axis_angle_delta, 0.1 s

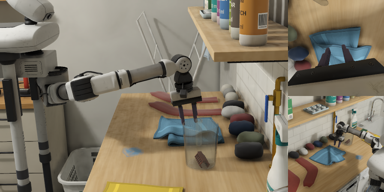R 812 -206 86, 13 1 -99, -98 -16 -13, 38. Camera 747 -1779 628, -6 96 -27, 100 6 -4

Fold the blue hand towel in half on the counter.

position: -4.3 1.0 -0.7; rotation: 0.03 0.07 1.00 10.0
